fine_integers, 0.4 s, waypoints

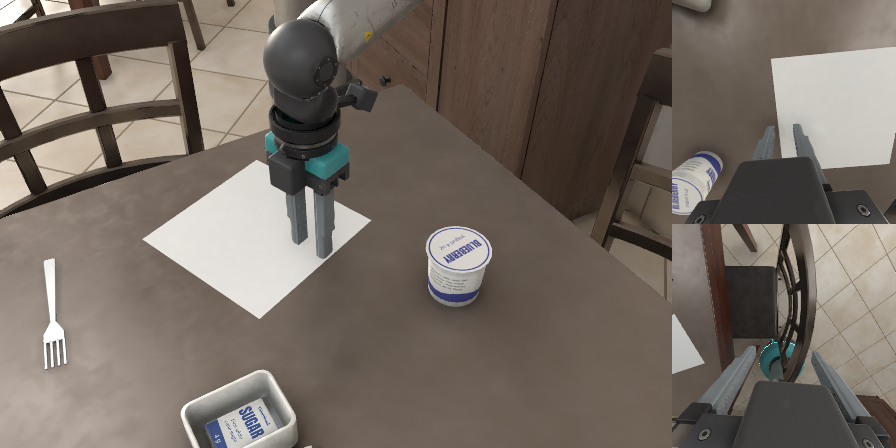R 400 20 1015, 0 0 -100, 0 -100 0, 80. L 229 527 798, 1 0 -100, 42 -91 0, 26. Camera 433 1040 1338, -30 -66 -68, -90 44 -2
40043,1997,101461,31413,-13,5,8000,22896,52667,79804,30662,6724,128,2577

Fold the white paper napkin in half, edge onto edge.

40045,1995,101458,31413,-13,-2,8000,22930,52753,77043,30680,6736,171,2577
